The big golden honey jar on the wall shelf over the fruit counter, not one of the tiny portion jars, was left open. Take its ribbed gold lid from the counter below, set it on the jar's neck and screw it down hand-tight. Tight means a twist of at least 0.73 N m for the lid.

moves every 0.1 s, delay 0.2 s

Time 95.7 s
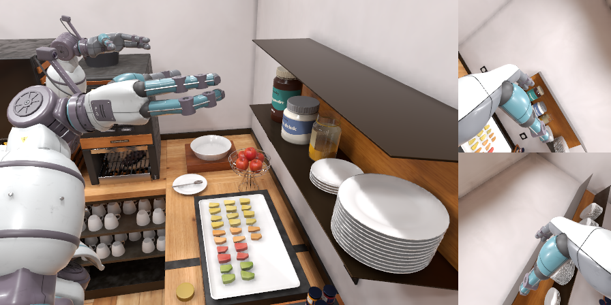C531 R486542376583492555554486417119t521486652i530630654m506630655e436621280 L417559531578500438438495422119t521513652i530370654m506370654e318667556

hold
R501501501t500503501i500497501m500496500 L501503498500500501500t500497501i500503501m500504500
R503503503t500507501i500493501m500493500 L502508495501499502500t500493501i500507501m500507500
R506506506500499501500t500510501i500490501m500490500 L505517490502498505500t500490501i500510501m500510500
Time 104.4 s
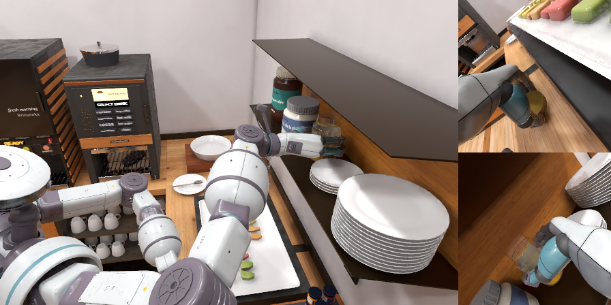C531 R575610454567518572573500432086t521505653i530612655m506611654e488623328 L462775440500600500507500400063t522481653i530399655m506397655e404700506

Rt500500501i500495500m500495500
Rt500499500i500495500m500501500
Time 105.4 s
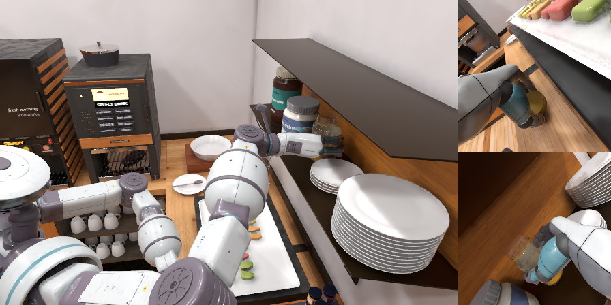C531 R575610454567518572573500432074t521511653i530606655m506606654e488623328 L462774440500600500507500400062t522481653i530400655m506398655e404700506

R485490495500499500500 L498466500e502468502
R476491493 L496457499e502459503
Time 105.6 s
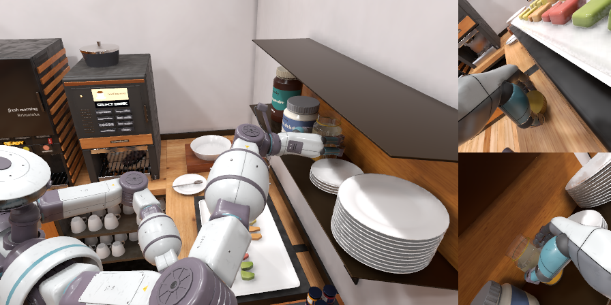C531 R575609454567518572573501432074t520511653i530605655m506606654e488622328 L462772440500600500507500400062t522481653i530400655m506398655e404698506

R469492490500498499500t505535495i499478498 L495449499e501452503
R464495488 L495445500e499449502
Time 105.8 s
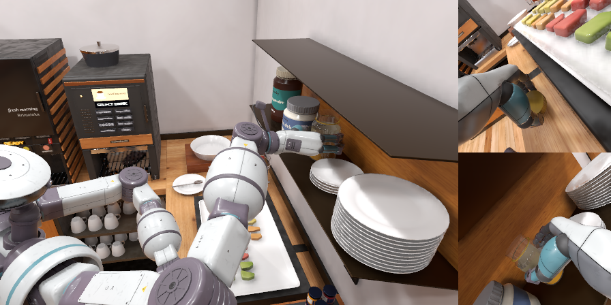C531 R572607453567518572573500432074t519511653i530605655m506606654e487622326 L462765440501600500507500400062t522481653i530400655m506398655e405691506

R462497486500498500500 L494444503e495449503
R461497487 L492445508e489449507
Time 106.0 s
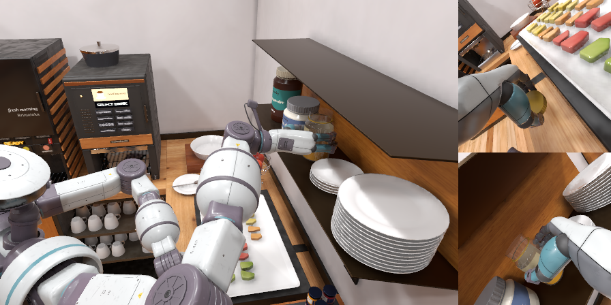C531 R566606451566518573574500433074t519511653i530605655m506606654e486623323 L461755440501600500507500400062t522481653i530400655m506398655e405681507

R460497488500498500500 L490447515e483441508
R460497489500497500500 L488449520e476427506
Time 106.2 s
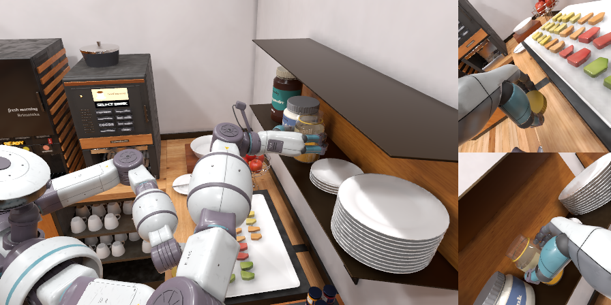C531 R558605448565518574575500434074t520511653i529605655m505606654e485626319 L460743440501600500507500400062t522481653i530400655m506398655e404670508

R460497488 L486449523e469426506
R460497487500498500500 L485449524e464432506
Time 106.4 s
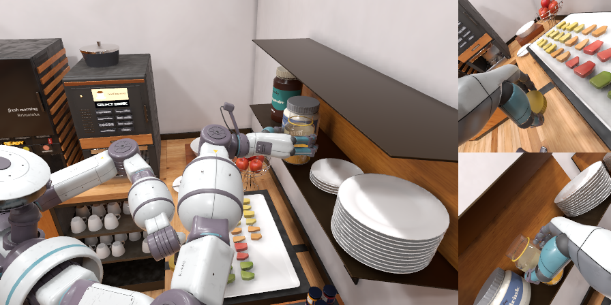C531 R550605446564517574576500435074t520511653i529605655m505606654e484628316 L458732443501600500507500400062t522481653i530400655m506398655e401658510

R461499490500496500500 L486450525e463443507
R464505494500495501500t506535495 L485451526
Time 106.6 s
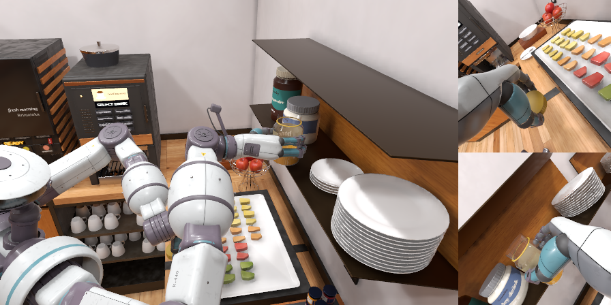C531 R541605444563517576577500436074t520511653i529605655m505606654e484630313 L455721448501600500507500400062t522481653i530400655m506398655e394642511

R469510501500493500500 L486450526500500501500e453432492
R474520510499490500500 L486453526e448424483
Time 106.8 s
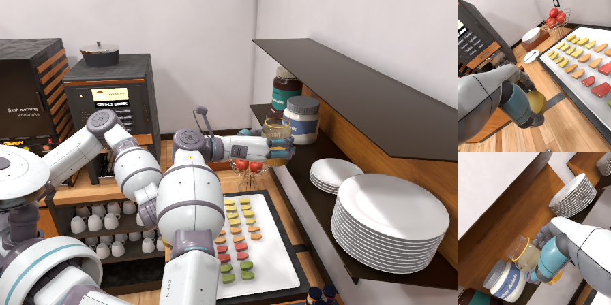C531 R533605441561517577578500438074t520511653i529605655m505606654e483632310 L452711453501600500507500400062t522481653i530400655m506398655e386630513

R477523513500487501500 L486445526500500501500e447437488
R477523515501485500500 L486443525e454464501
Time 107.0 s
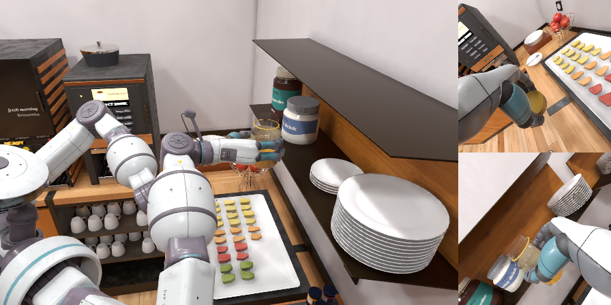C531 R525606441558517580581500441074t521511654i529605655m505606654e484636309 L449702458500600500507500400062t522481653i530400655m506398655e378620513

R478530519500485500500 L485453525
R480529522500485500500 L486452528
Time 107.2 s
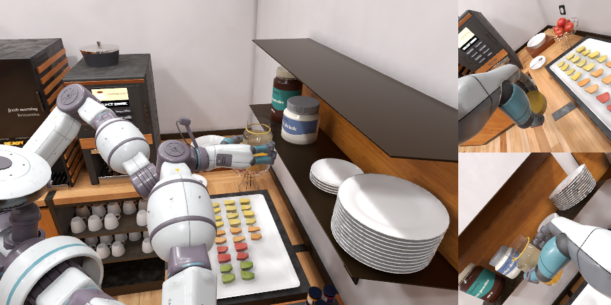C531 R521611444550517585586500449074t521511654i529605655m505606654e486641308 L447689464500600500507500400062t522481653i530400655m506398655e366605510

R481529522500485500500 L487453528
R480529521500484500500 L486452526
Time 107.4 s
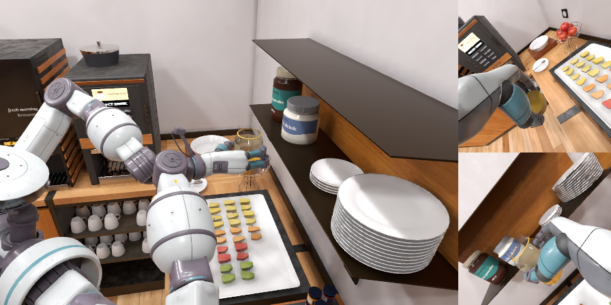C531 R515617448541517590591500459074t521511654i529605655m505606654e489649308 L443679469500600500507500400062t522481653i530400655m506398655e358601512

R479528518500484500500 L485451524e467488503
R478527518500485500500 L485451524e468488501
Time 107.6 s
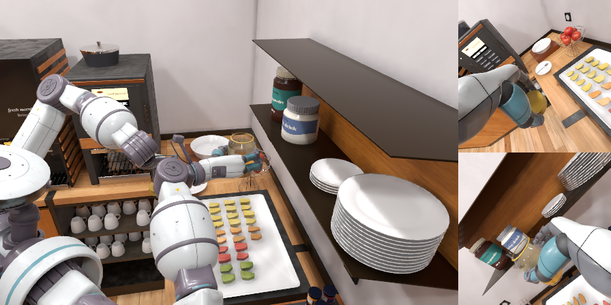C531 R511624453531517593595500469074t521511654i529605655m505606654e491657309 L441669475500600499507499400062t522481653i530400655m506398655e350599514

R478528519500485500500 L486451524e471490501
R480529521500485500500 L487452525e475492501
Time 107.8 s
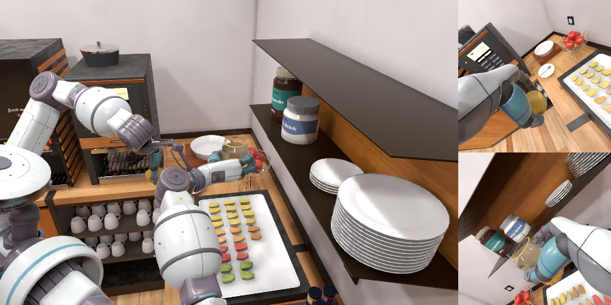C531 R506630458520518596598500480074t521511654i529605655m505606654e493665310 L438658481500600499507499400062t522481653i530400655m506398655e343597516

R480530522500485501500 L495459523500501500500e484494499
R481529522500485501500 L506467518501503500500
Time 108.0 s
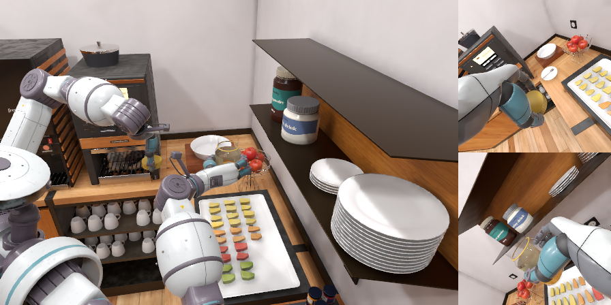C531 R500636462510518598600500490074t521511654i529605655m505606654e495672311 L435648486500600499507499400062t522481653i530400655m506398655e337594516

R481529520500484500500 L521477509501504500500
R481528519501484500500 L536487502501504500500
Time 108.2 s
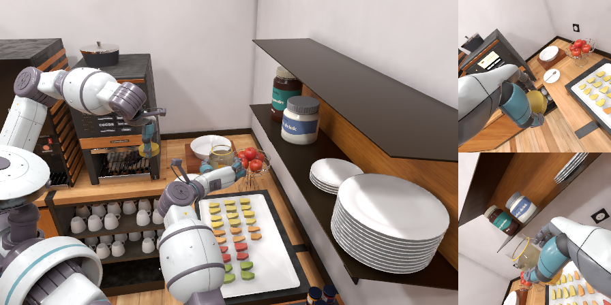C531 R496642467499518598600500501074t521511654i529605655m505606654e496678311 L433638491500600499506499400062t522481653i530400655m506398655e333593516

R481528520501485500500 L547497497500505500500
R481526521500486500500t503535495 L553502495500506500500e541504486
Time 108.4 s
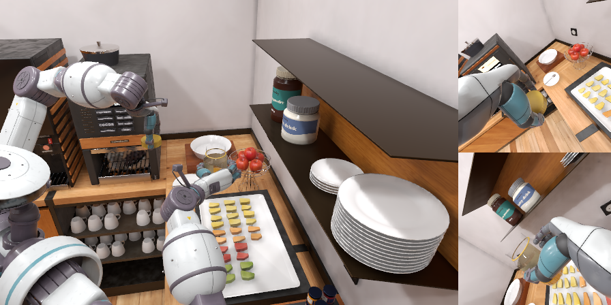C531 R491648471488518598599500512074t521511654i529605655m505606654e496682312 L437633494500600499503499400062t522481653i530400655m506398655e334593515

R481521521500488500500 L551505495501506499500e539504484
R480514520500490500500 L545506496501505499500e536505485
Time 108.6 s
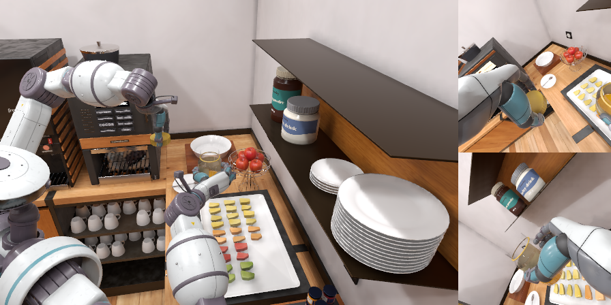C531 R486654475477517596597500523074t521511654i529605655m505606654e496684312 L446631493499600499500499400062t522481653i530400655m506398655e342593513

R479508518500492500500e498442509 L536508496
R481503516500494500500e502463514 L529509496500502498500
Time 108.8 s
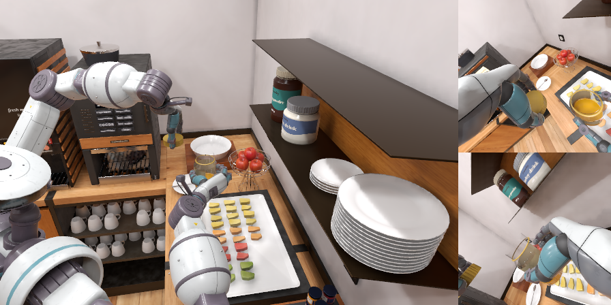C531 R482659480469517593595500532074t520511653i529605655m505606654e496675312 L458632492498600499495499400062t522481653i530400655m506398655e351594509

R487502513500496501500e504481515 L521511498
R493499509e504491510 L515507499
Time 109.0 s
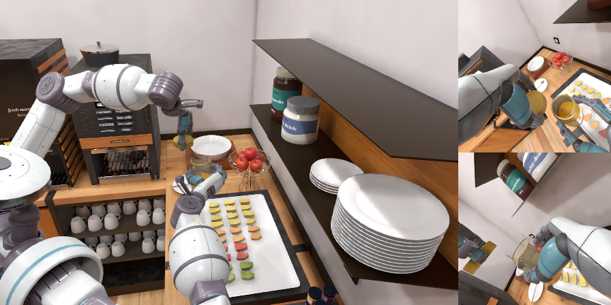C531 R477661483463517591593499538074t520511653i529605655m505606654e495662313 L466633491498600499493499400062t522481653i530400655m506398655e358595506

R496500504 L507504499
L502501498
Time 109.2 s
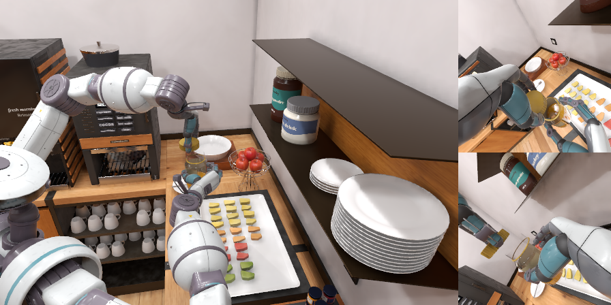C531 R474662486460517590591500540074t520511653i529605655m505606654e496657316 L470636491499600499492499400062t522481653i530400655m506398655e362597505

hold
hold
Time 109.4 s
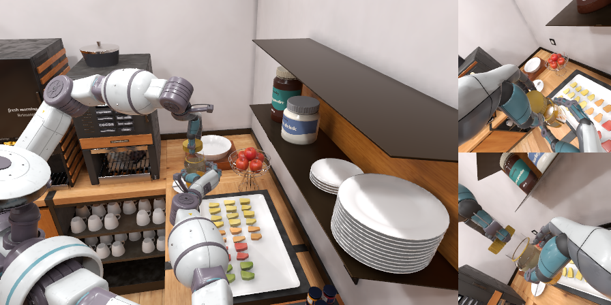C531 R473662488460517590591500541074t520511653i529605655m505606654e497657318 L473637491499600499492499400062t522481653i530400655m506398655e363598504

hold
R501499501 L501502500
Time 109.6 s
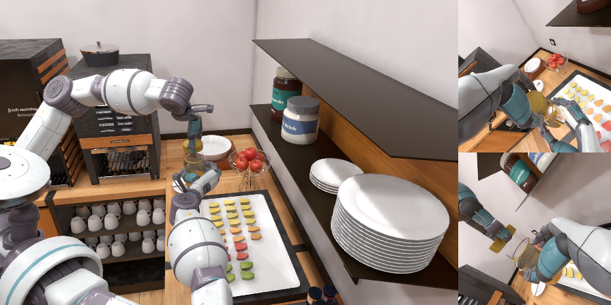C531 R473662487460517590591500541074t520511653i529605655m505606654e497656318 L473637490500600499492499400062t522481653i530400655m506398655e363598504

L501504499
R500499500 L500505498
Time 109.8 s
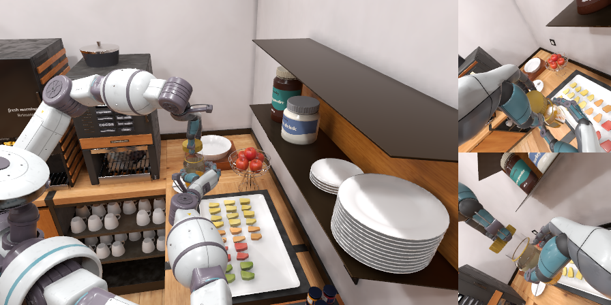C531 R473662487460517590591500541074t520511653i529605655m505606654e497656318 L472637490500600499492499400062t522481653i530400655m506398655e363598504

L500505498
L501505499
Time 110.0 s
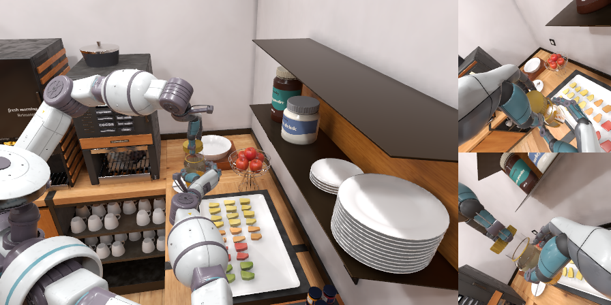C531 R473662488460517590591500541074t520511653i529605655m505606654e497656318 L473638490500600499492499400062t522481653i530400655m506398655e363598505

L501505499500499500500
L501505499500497500500
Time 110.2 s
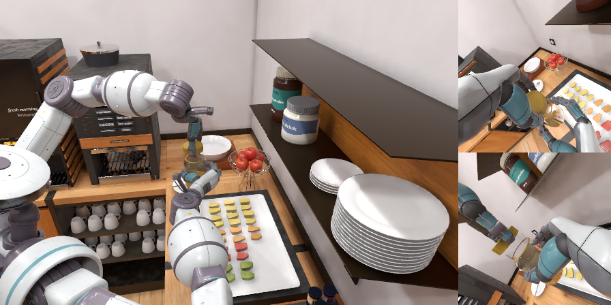C531 R473662488460517590591500541074t520511653i529605655m505606654e497656318 L473639490500600499492499400062t522481653i530400655m506398655e363598505

L500505500500493501500
L500504501500487501500
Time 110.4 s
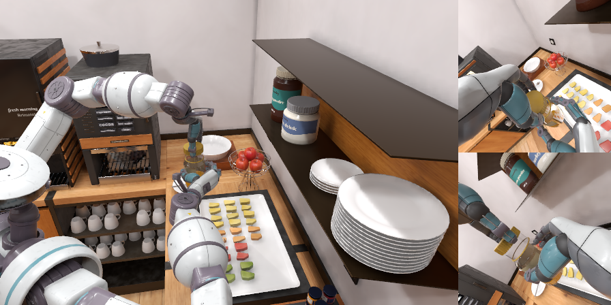C531 R473662488460517590591500541074t520511653i529605655m505606654e497656318 L473640490500600499493499400062t522481653i530400655m506398655e364599505

L500503501501480500500
L500502501501474500500e519499481
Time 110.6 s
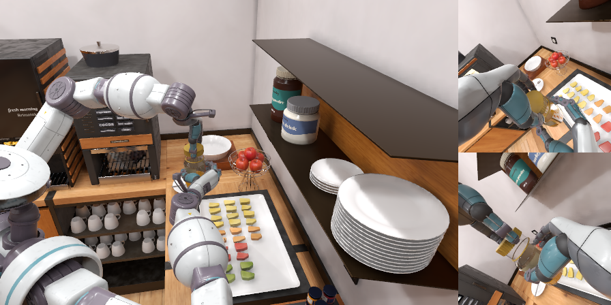C531 R473662488460517590591500541074t520511653i529605655m505606654e497656318 L473641490500600499497499400062t522481653i530400655m506398655e365599504

L500503501500470501500e519491469
Rt506535495 L500503500500467501500e518482454
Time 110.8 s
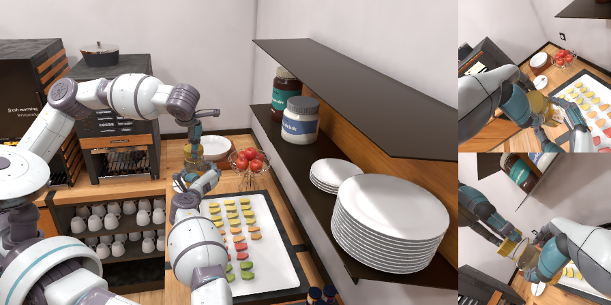C531 R473662488460517590591500541074t520511653i529605655m505606654e497656318 L473641490500600499511499401062t522481653i530400655m506398655e368599502

L500502500500469501500m501513497e515481450
L499501499500479500500e511487464
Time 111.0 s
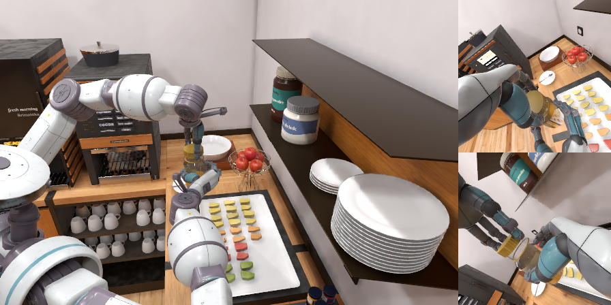C531 R473662488460517590591500541074t519511653i529605655m505606654e497656318 L473642491500600499532499405062t522481653i530400655m506398655e372598496

L499502500500488500500e507494480
L498504502500491500500e506498487
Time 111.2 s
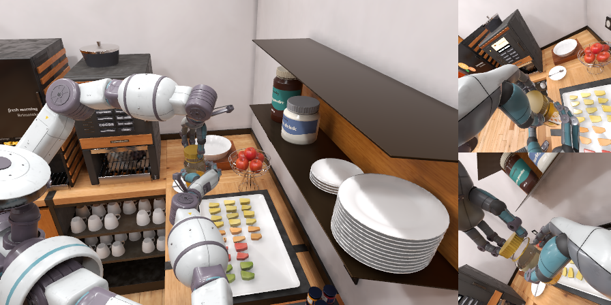C531 R473662488460517590591500541074t520511653i529605655m505606654e497656318 L473643491500600499554499416062t522481653i530400655m506398655e375593485

L499506502500492501500e506500489
L500506501501494501500e505500492
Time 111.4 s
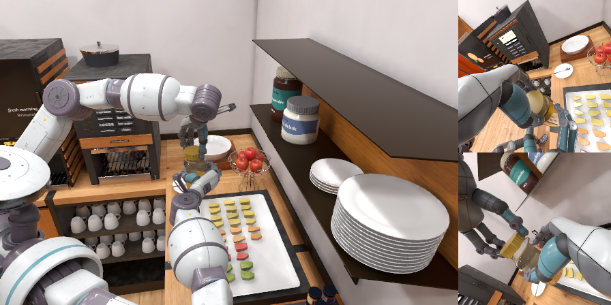C531 R473662487460517590591500541074t520511653i529605655m505606654e497656318 L473643491500600499562499421062t522481653i530400655m506398654e377592481

L500504499501495500500e503499494
hold
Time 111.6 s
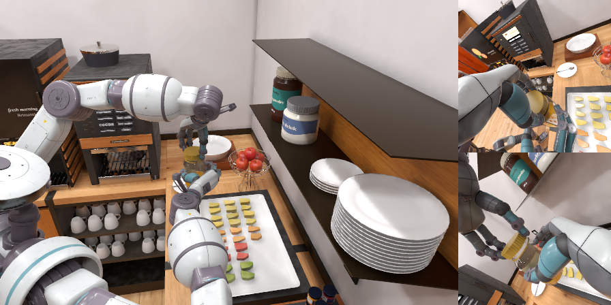C531 R473662488460517590591500541074t520511653i529605655m505606654e497657318 L473645491500600499567499425062t522481653i530400655m506398654e378592479

hold
hold
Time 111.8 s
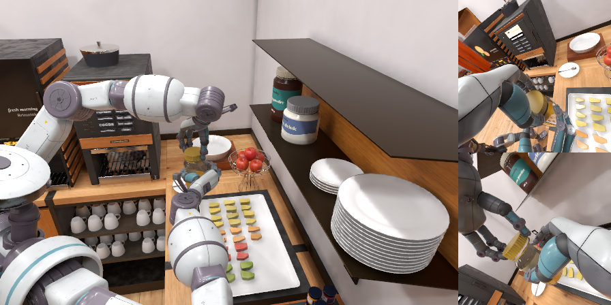C531 R473662488460517590591500541074t520511653i529605655m505606654e497656318 L473645491500600500569499428062t522481653i530400655m507398654e379592477

R500498500500500500500
hold
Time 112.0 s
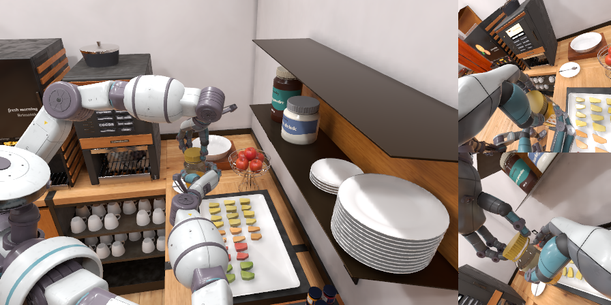C531 R473662487460517590591500541074t519511653i529605655m505606654e497657318 L473645491500600500570499428062t522481653i530400655m507398654e379592477

hold
R501498499500498500500 L500502499500511501500e494501513
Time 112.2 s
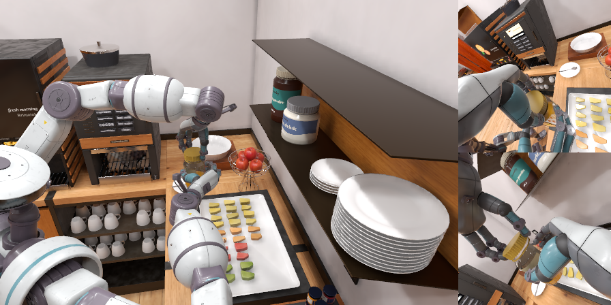C531 R473662488459517590591500541074t519511653i529605655m505606654e497657318 L473645491501600500570499428062t522481653i530400655m507398654e379592477

R501498500500496500500e500508498 L500502498500525501500e486504530
R501498501500493500500e501511497 L499503498500538500500e479514553
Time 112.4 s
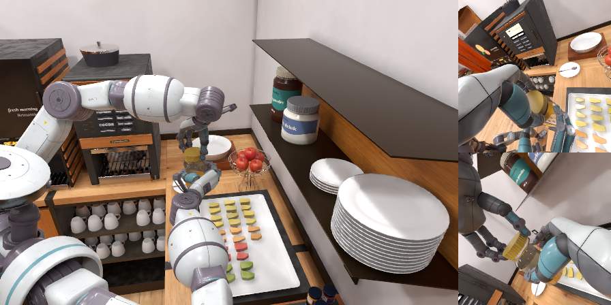C531 R473662488459517590591500541074t519511653i529605655m505606654e497657318 L473645491501600499570499428062t522481653i530400655m507398654e379592477

R501499502500492500500t507535495 L498503499500546500500e474521563
R501498503500491500500e499503497 L498501499500551499500
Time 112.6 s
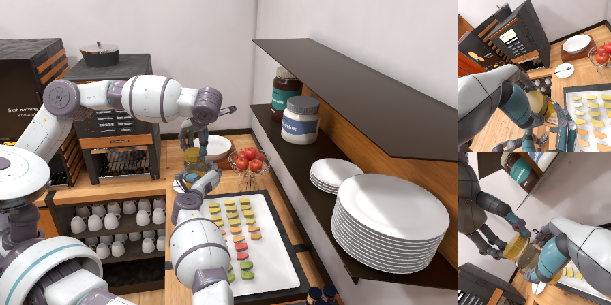C531 R473662487457517589590500544074t519511653i529605655m505606654e497658317 L474645491500600499557500418062t522481653i530400655m506398654e376592483

R501498502500490500500 L498502498500552499500
R501497500500490500500 L497500495500552499500
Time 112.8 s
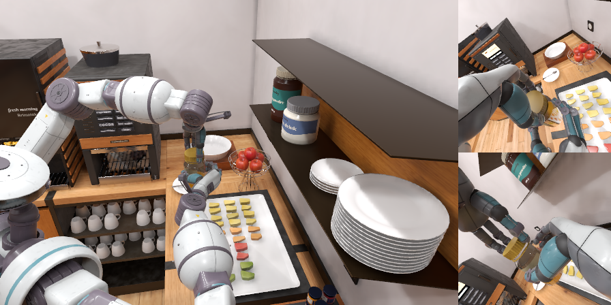C531 R473662487452517586587500549074t519511653i529605655m505606654e497660317 L474645490499600500528500404062t522481653i530400655m506398654e371596495

R501497500500491500500 L496500495499552499500e462519546
R501499502500491500500 L496502497499552499500e464526547
